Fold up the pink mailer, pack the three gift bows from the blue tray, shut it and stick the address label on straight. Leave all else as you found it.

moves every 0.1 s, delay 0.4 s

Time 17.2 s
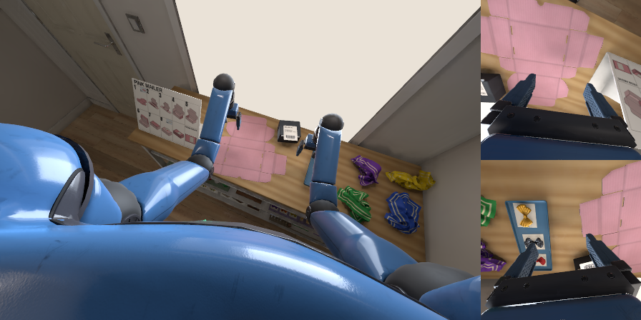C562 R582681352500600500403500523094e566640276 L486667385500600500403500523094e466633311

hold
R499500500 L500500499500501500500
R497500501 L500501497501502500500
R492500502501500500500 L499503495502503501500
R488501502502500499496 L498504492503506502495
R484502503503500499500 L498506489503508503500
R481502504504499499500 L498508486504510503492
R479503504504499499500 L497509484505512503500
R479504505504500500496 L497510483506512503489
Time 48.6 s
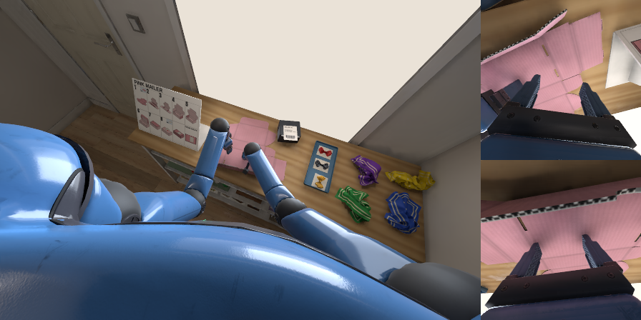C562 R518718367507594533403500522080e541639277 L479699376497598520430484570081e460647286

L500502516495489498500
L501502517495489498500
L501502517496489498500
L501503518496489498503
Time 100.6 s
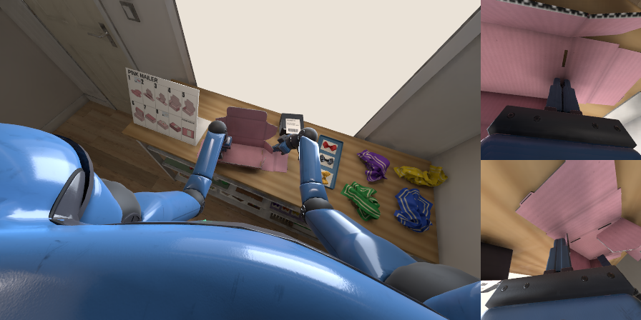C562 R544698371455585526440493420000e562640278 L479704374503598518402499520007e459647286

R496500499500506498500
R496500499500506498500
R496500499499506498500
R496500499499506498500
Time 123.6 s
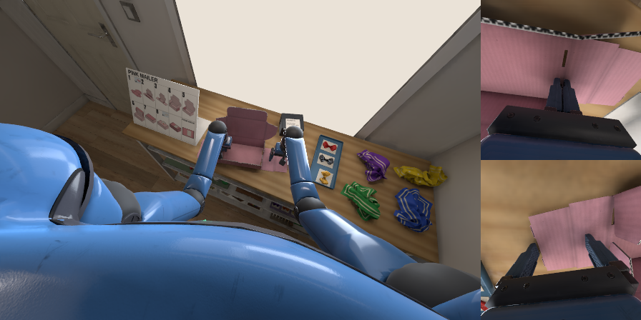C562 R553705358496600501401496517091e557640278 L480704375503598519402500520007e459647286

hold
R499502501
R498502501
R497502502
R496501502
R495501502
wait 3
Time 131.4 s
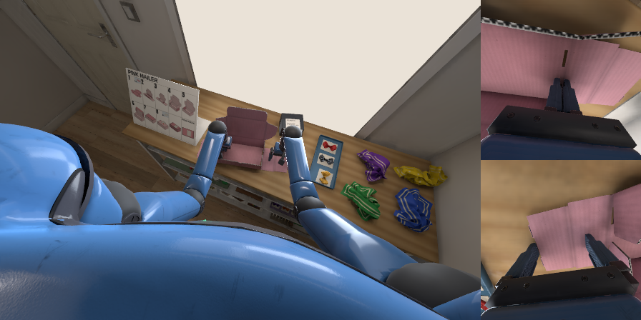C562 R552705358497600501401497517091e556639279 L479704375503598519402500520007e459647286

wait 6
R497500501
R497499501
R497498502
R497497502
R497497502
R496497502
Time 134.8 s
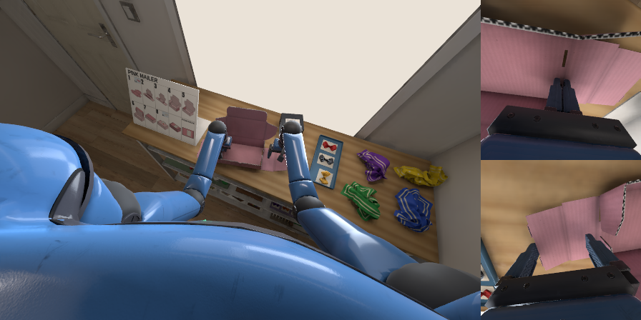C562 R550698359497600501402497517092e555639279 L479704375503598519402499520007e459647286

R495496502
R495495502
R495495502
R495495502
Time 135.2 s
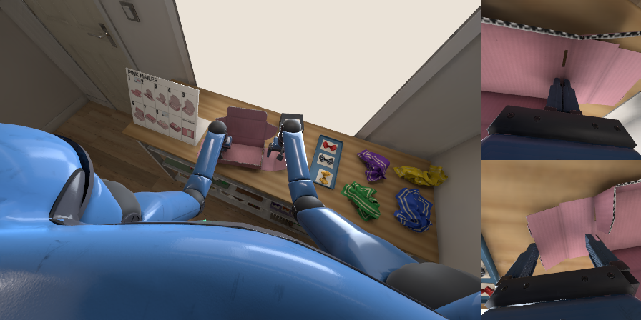C562 R549695359497600501402497517092e555639279 L479704375503598519402499520007e459647286

R495496502
R495496502
R495495502
R495495502
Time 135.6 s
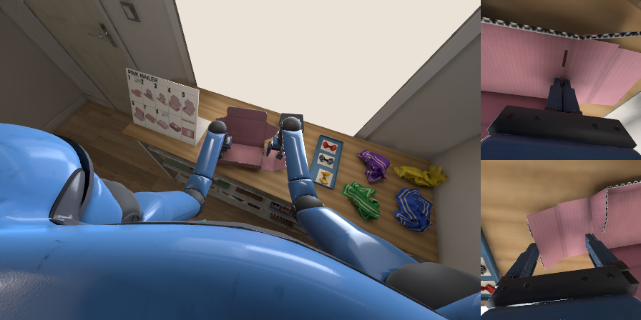C562 R548693359497600501401497517091e554639280 L479704375503598519402499520007e459647286

R495496502
R495496502
R495496502
R495496502
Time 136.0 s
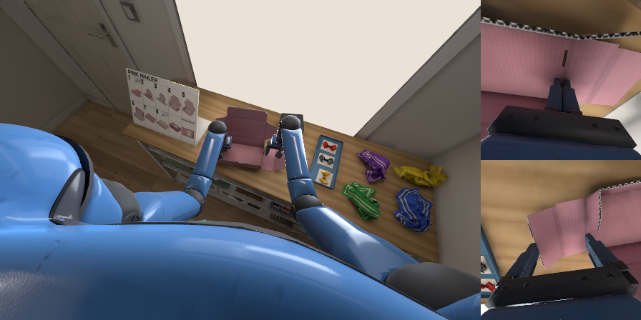C562 R546691359497600501402497517091e554639280 L479704375503598519402499520007e459647286

R495496502
R495496502
R495496502
R495496502
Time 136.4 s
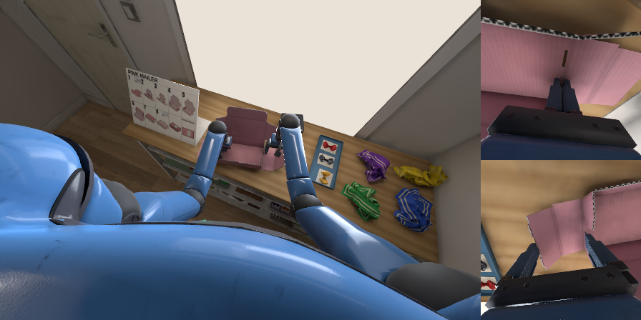C562 R545689359497600501402497517091e553638280 L479704375503598519402500520007e459647286

R496496502
R496496502
R496496502
hold
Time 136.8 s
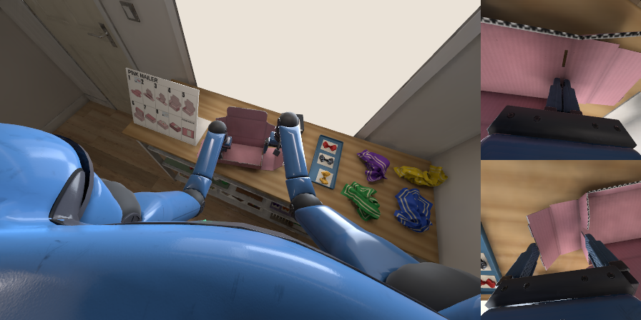C562 R543687360496600501402496517091e553638281 L479704375503598519402500520007e459647286

hold
hold
R502500501500500500503
R504500501500500500496
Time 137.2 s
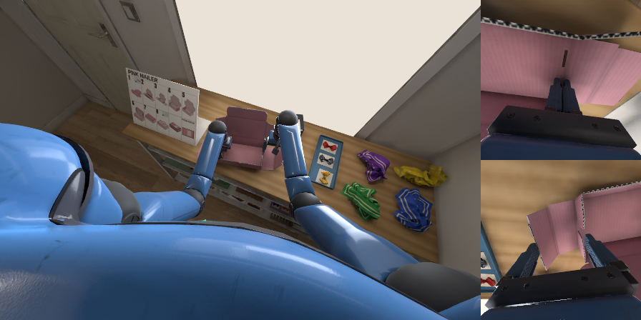C562 R542685360496600501402496517091e552638281 L480704375503598518402500520007e459647286

R508500500
R512500499500500501480
R516501498500500503500
R518502497500500505475
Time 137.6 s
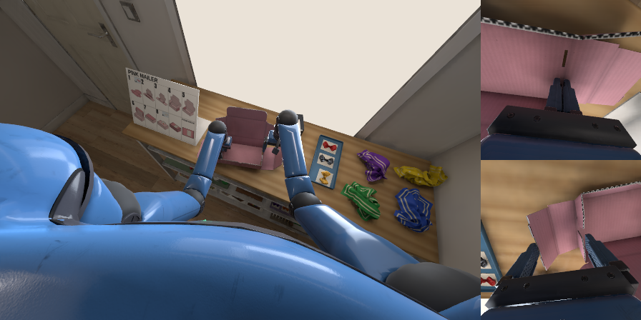C562 R543685360496600501402496517091e553638281 L480704375503598518402500520007e459647286

R518503497501500507500
R517504498502500508473
R517504498502500509500
R517504498501500510481
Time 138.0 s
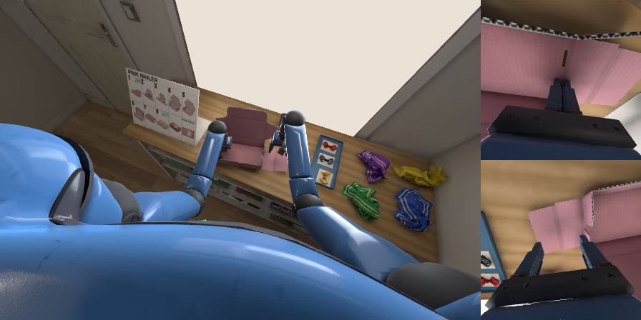C562 R548685359493600501402493517064e555638280 L480704375503598518402500520007e459647286

R517504498502500511500
R516505498502500511491
R515506498502500511500
R514507499502500512495
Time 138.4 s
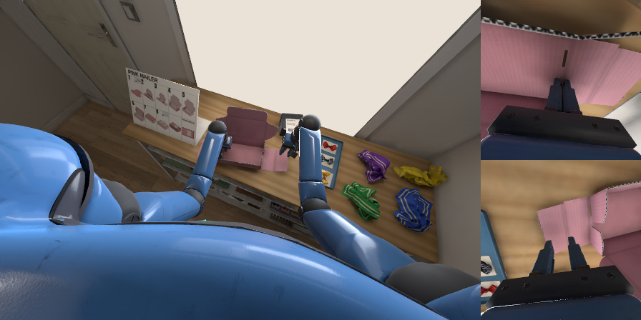C562 R556686358480598504403480516023e560640277 L480704375503598519402500520007e459647286

R512511498502500512500
R510515499502500511500
R506517500501500510500
R501516501501500509500
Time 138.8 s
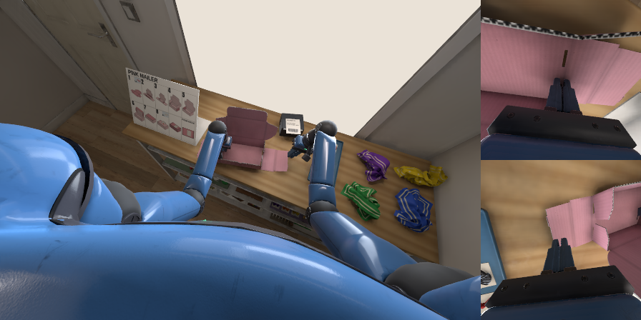C562 R563689356461592507409461515000e567640275 L480704375503598518402500520007e459647286

R495514502501500506500
R492512502501500504500
R492509502
R495506502500500501500
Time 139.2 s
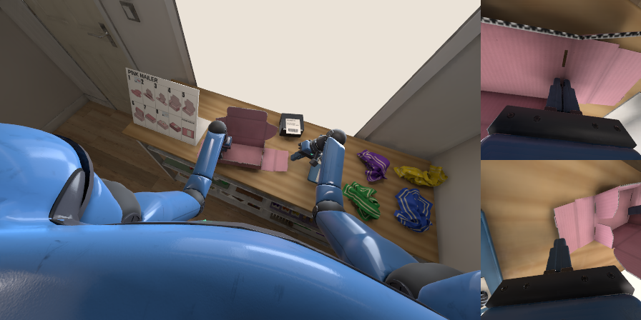C562 R566695356448585508416448514000e571640276 L480704375503598518402500520007e459647286

hold
R499501501
hold
hold
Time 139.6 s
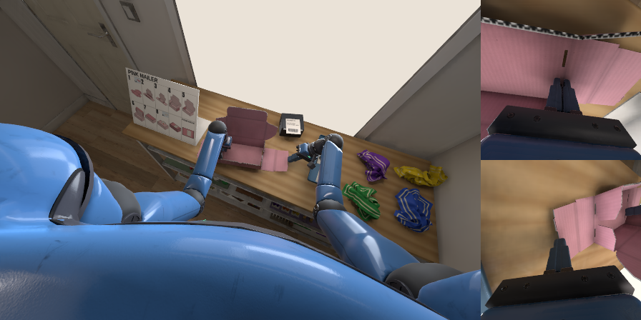C562 R563699356444582509419443514000e572639276 L480704375503598519402500520007e459647286

hold
R501500501500500501500
R502500500
R504501500500501501500
R505502499501501502500
R504502499501500502500
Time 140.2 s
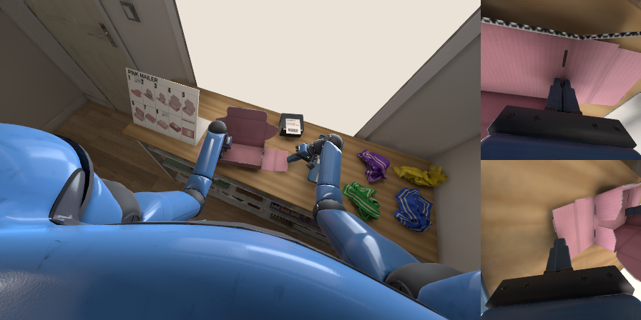C562 R563699356443582509419442513000e572639276 L480704375503598519402500520007e459647286

R503503499500500503500
R503503500500501504500
R502504501501500504500
R501505501501500504500
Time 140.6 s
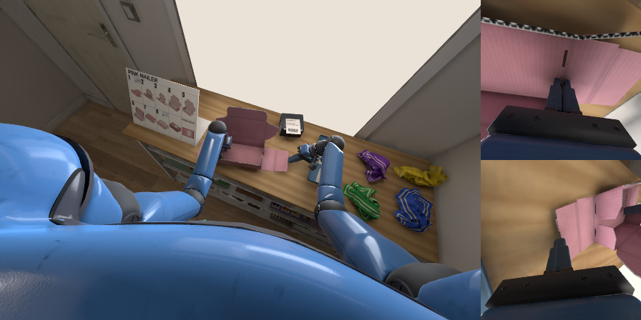C562 R564700356441580511421440513000e572639276 L480704375503598519402500520007e459647286

R500505501501500504500
R499505501501500504500
R498505501501500504500
R497504501500500504500
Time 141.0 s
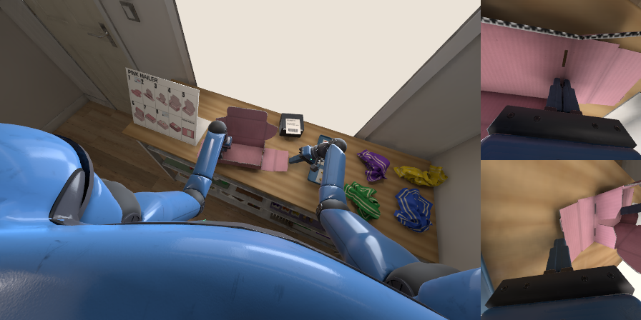C562 R565702355436576512425435513000e574639277 L480704375503598518402500520007e459647286

R495502502500500503500
R495501502
R494501502500500501500
R494501502
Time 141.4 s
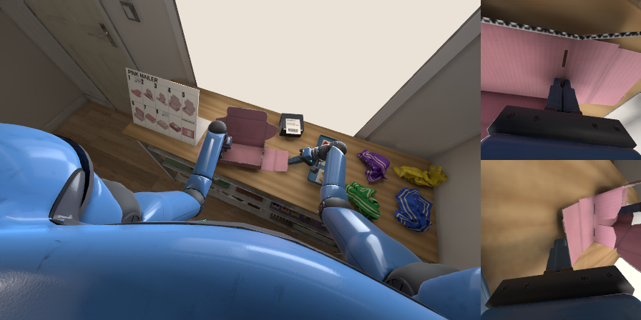C562 R564703356432572512429431512000e576638278 L480704375503598519402500520007e459647286

R495501502
R495500501
R496498501
R497496501
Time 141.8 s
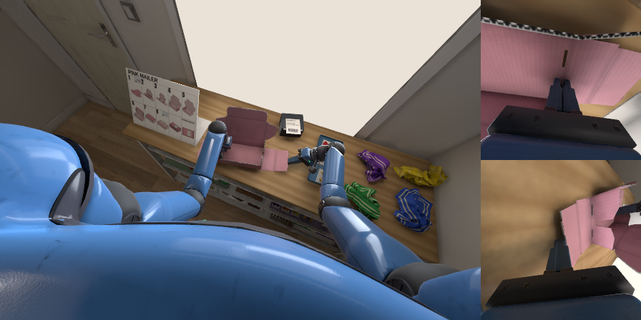C562 R562704356430571513430429512000e575637278 L480704375503598519402500520007e459647286

R498495502
R498495502
R498496501
R498496501
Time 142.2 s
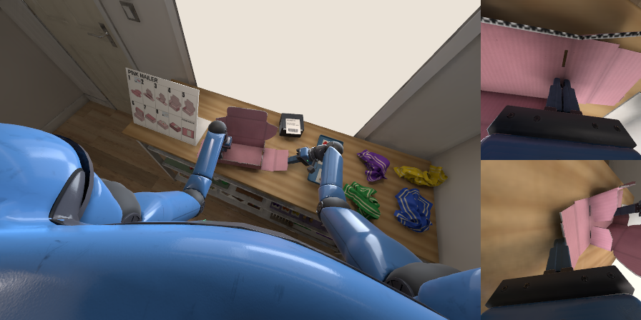C562 R560703356430571513430429512000e574638278 L480704375503598519402500520007e459647286

R497495502
R497495502
R497495502
R497495502
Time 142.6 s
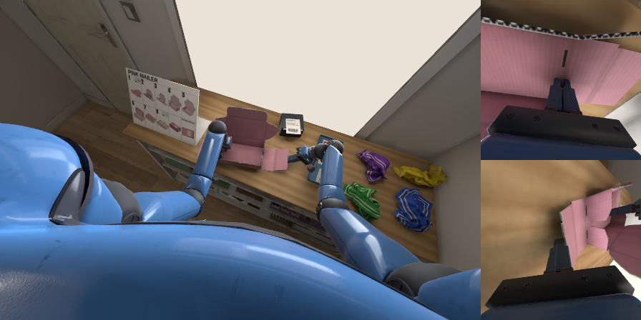C562 R559700356430571513430429512000e574639277 L480704375503598518402500520007e459647286

R497496502
R498497501
R499498501
hold
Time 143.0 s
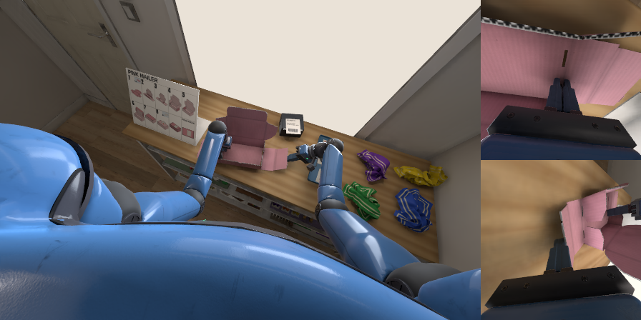C562 R558698357430571513430429512000e573639277 L480704375503598519402500520007e459647286

hold
hold
R499500501
R499499501
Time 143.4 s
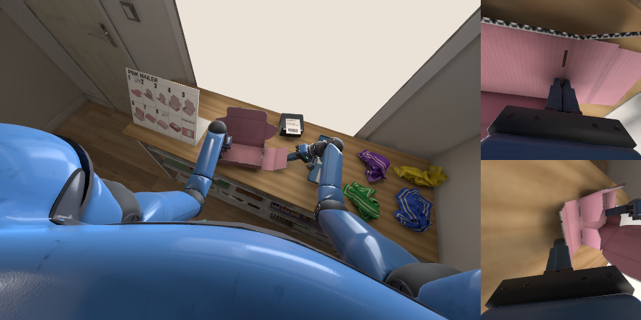C562 R558697357430571513430429512000e573639276 L480704375503598518402500520007e459647286

R498498501
R497497502
R496497502500500499514
R496496502500500499507
R496496501
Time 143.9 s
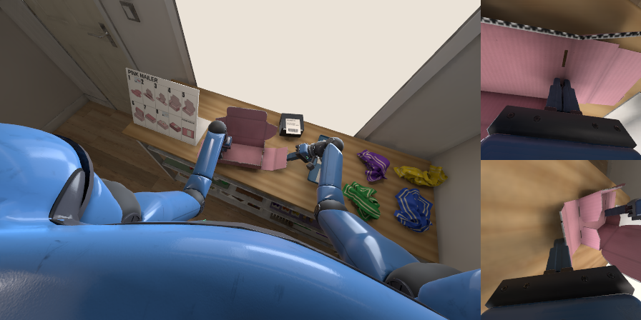C562 R557696357430571513430429512000e572639276 L480704375503598518402500520007e459647286

R496496501499500500508
R496496501
R496496502500500499500
R496497502
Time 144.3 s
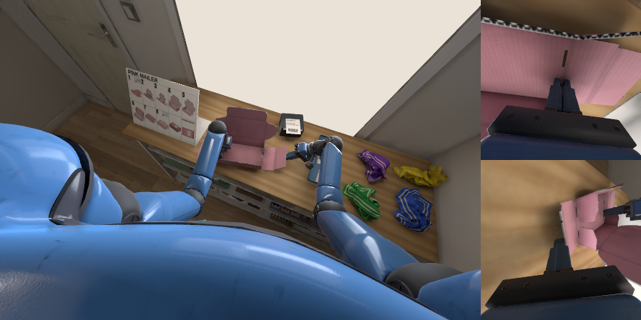C562 R556694357431571513430430512000e571640275 L480704375503598518402500520007e459647286

R496497502500500500507
R496496502500499500500
R496496502500499499500
R496497502
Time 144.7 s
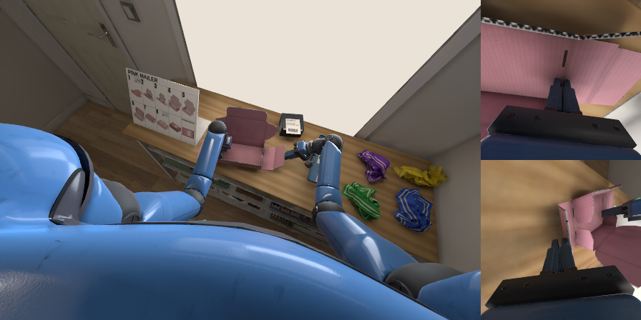C562 R554692357432572513429431513006e570640275 L479704375503598518402500520007e459647286

R496497502
R496496502499501499506
R495496502
R495497502500500499500
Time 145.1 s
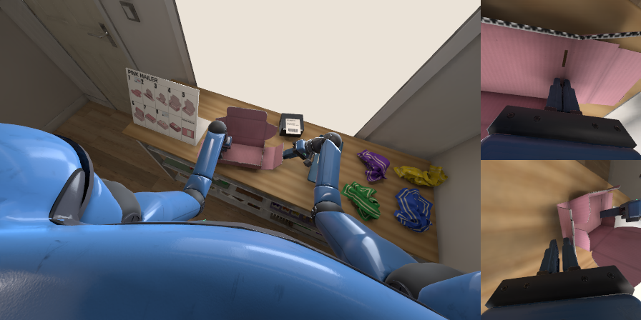C562 R553690358433573512428432512012e570640275 L479704375503598518402500520007e459647286

R496497502
R496497502500500499506
R495498502
R495498502
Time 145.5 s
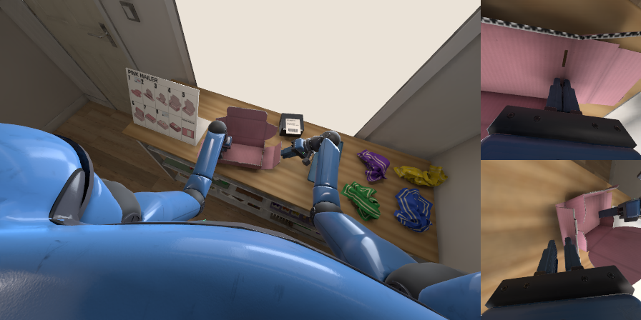C562 R551689358434574512427433513018e569641275 L480704375503598519402500520007e459647286

R496498502499500499505
R495498502
R495498502
R495498502500500499500
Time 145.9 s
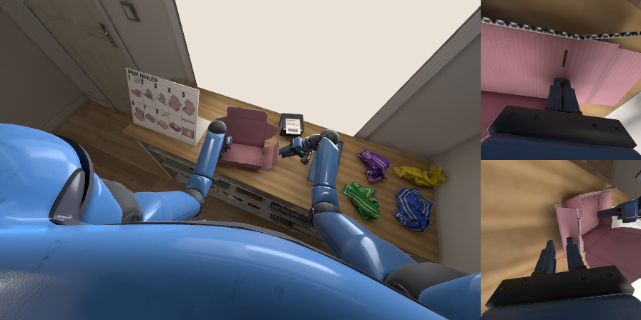C562 R550687358434574512427433513024e568641275 L480704375503598519402500520007e459647286

R494498502
R494498502500500499506
R495499502
R495499502
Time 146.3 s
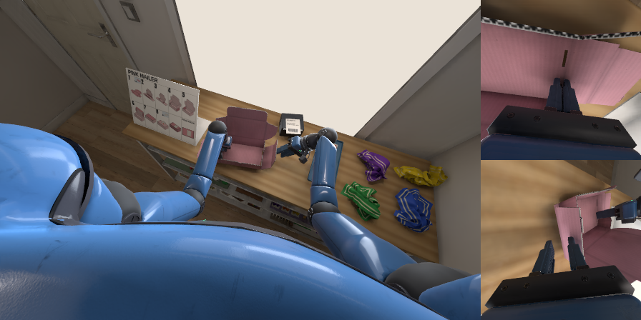C562 R548686359435575512426434513029e567641275 L480704375503598519402500520007e459647286

R495499502
R494499502499500499504
R494500502
R494500502500500499500
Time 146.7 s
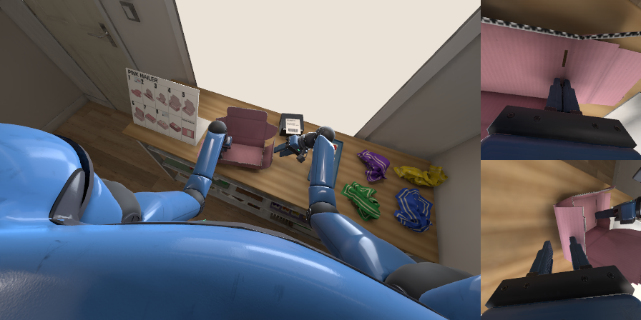C562 R546685359436576512425435513035e566641275 L480704375503598519402500520007e459647286

R494501502500500499504
R494501502
R495501502499500499500
R494501502
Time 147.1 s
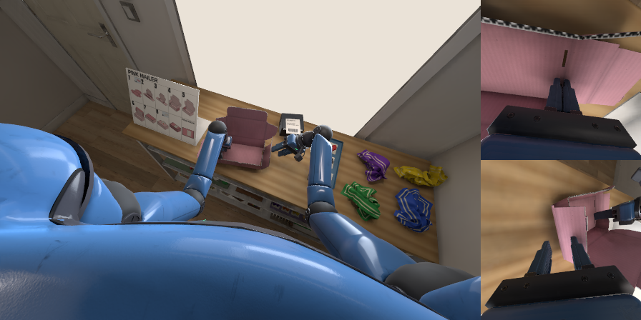C562 R543684360437577512424436513039e565641275 L480704375503598519402500520007e459647286

R494501502500500499500
R494501502500500499503
R494501501
R494501502500500498500
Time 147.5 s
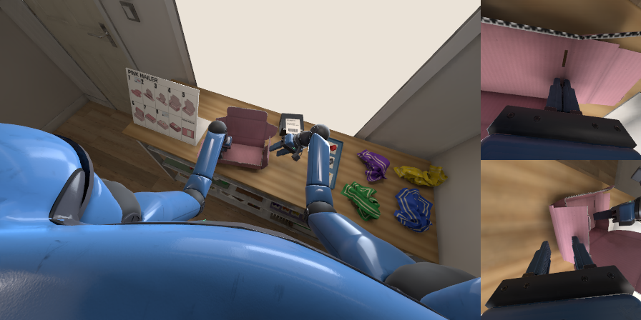C562 R541684360438578511424437514043e564641275 L480704375503598519402500520007e459647286

R494501502
R495501502
R495501502499499499500
R495502502499499499505
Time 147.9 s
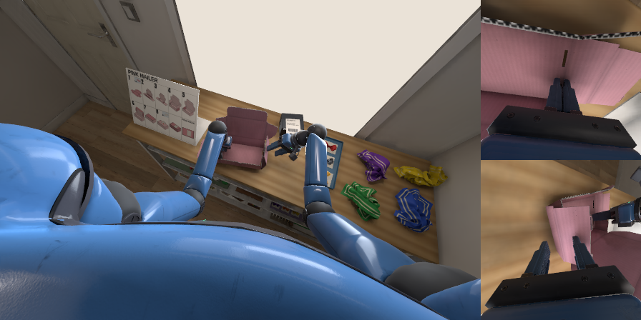C562 R538684360439579511423438514046e563641275 L480704375503598519402500520007e459647286

R494502502500500499500
R494503502500500499504
R494503502499500499500
R495503502499500498500
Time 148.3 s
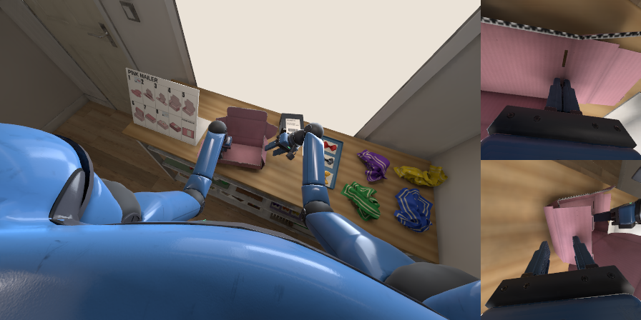C562 R536684361440580510422439513046e562641276 L480704375503598519402500520007e459647286

R495503502
R495503502500500499500
R495503502
R495504502500500499500
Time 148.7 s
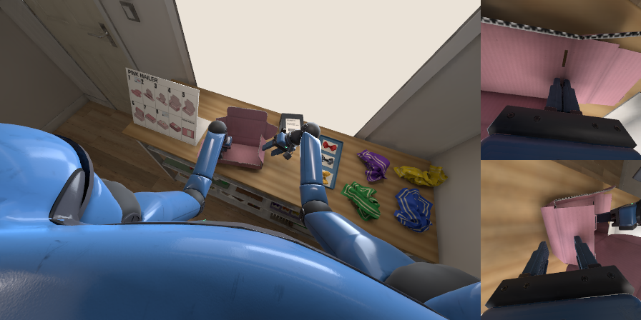C562 R533685361442581510421441514050e561641276 L480704375503598519402500520007e459647286

R495504502
R495504502499500499505
R495504502499500498500
R495504502
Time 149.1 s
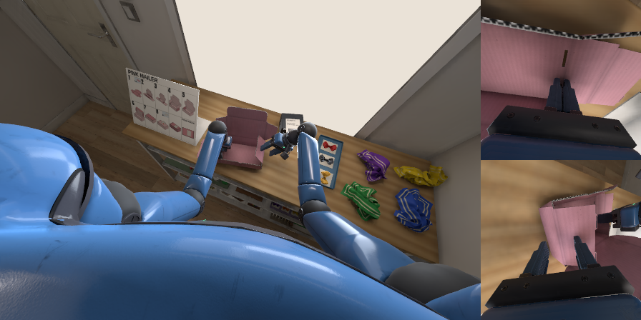C562 R532686361443581511420442514050e560641276 L480704375503598519402500520007e459647286

R495505502500500499500
R495505502500500498500
R495504502499500497500
R495504502499500497500
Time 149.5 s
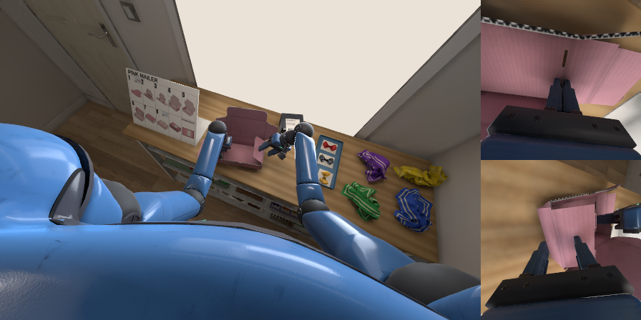C562 R530687362444582510419443514054e559641277 L479704375503598518402500520007e459647286

R496504502
R497504502500500499503
R499502502500500499503
R499501501500500500503
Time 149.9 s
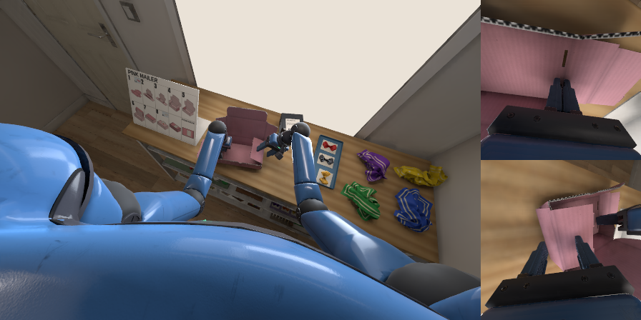C562 R528689362447584510417446515054e558640277 L479704375503598519402499520007e459647286

R499501501500500500495
hold
hold
R500501501499500500505
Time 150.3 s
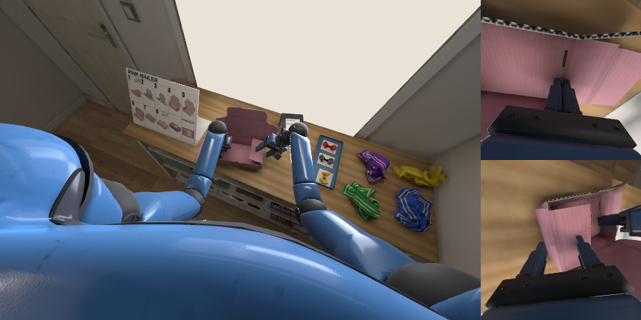C562 R527690362448585510416447514057e558640277 L480704375503598519402500520007e459647286

hold
hold
hold
R500502501500500499500
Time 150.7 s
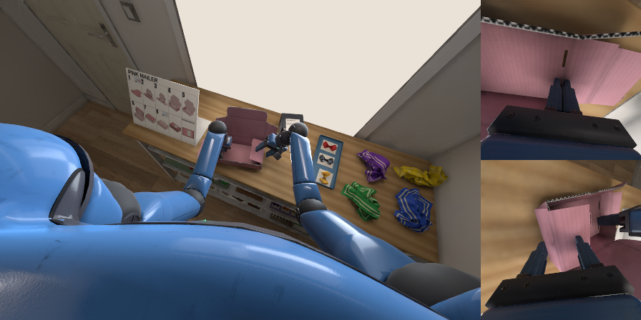C562 R527690362448585510417447515053e558640277 L480704375503598518402500520007e459647286

hold
R500502501500500498497
R500502501499500497500
R500502501499500496490
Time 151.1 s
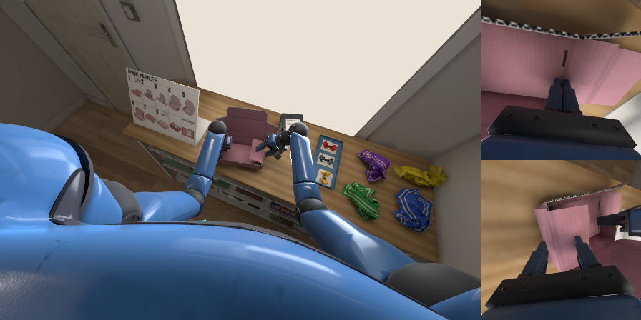C562 R527690362448585509417447515053e558640277 L480704375503598518402500520007e459647286

R499503501499500496500
R500504501499500495500
R500504501499500494500
R500504501499500494500
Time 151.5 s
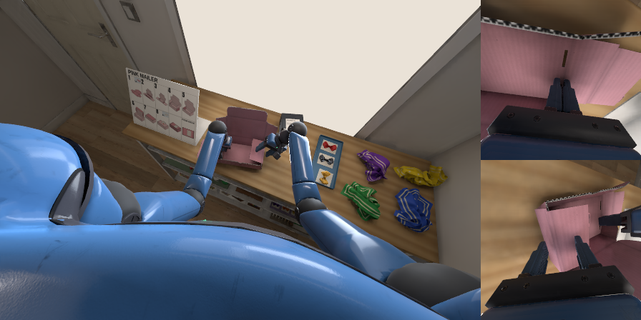C562 R527690362451587509415450515044e557640278 L480704375503598518402500520007e459647286

R500505501499500494500
R500506501499500494497
R500507501498500494507
R500507500498500494505
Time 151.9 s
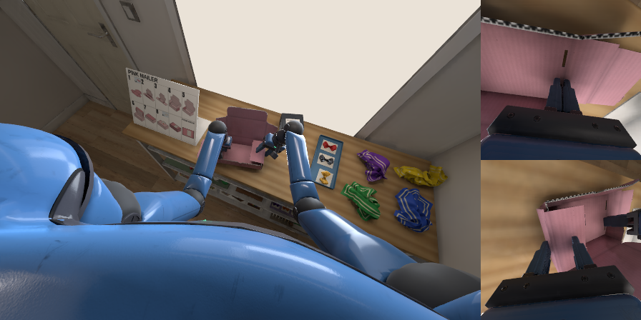C562 R527691362457590508412456515043e556640278 L480704375503598519402500520007e459647286

R500507500499500494500
R500507500499500494506
R500507500498500494500
R501507500498500493505
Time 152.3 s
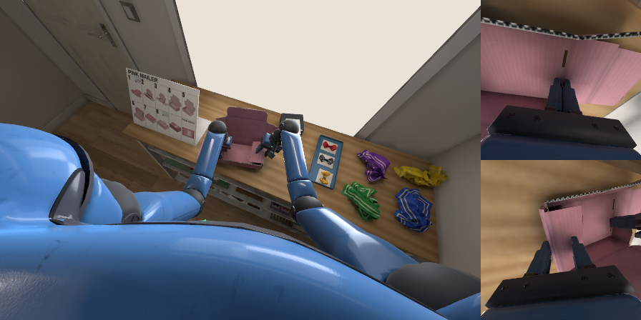C562 R527692362465593507408464516041e554639279 L480704375503598518402500520007e459647286

R501506501499500494500
R500506501499500494507
R501507501499500494500
R500508501499500495507
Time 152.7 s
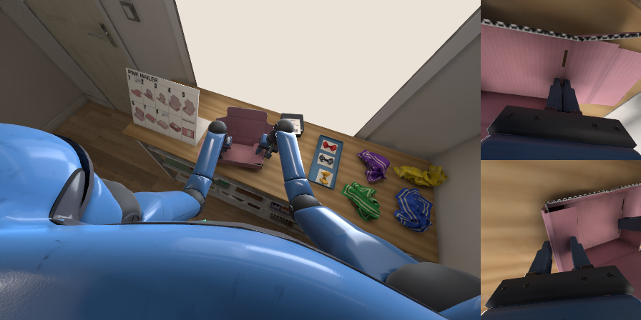C562 R527694362474596505405473517034e552638280 L480704375503598519402500520007e459647286

R501507501499500496500
R500506501499499497500
R500505501499500498500
R501504500
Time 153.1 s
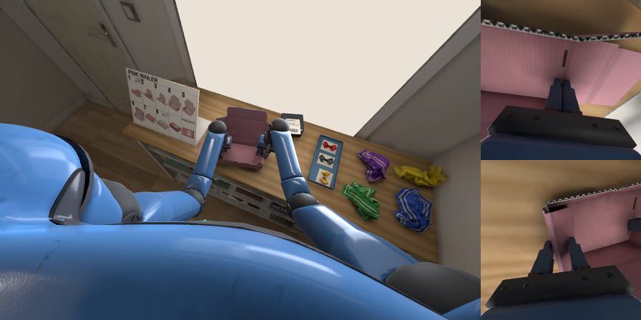C562 R528696362481598504403481517030e551638281 L480704375503598519402500520007e459647286

hold
R500503501500499499515
R500502501500499499490
R500501501500500500497
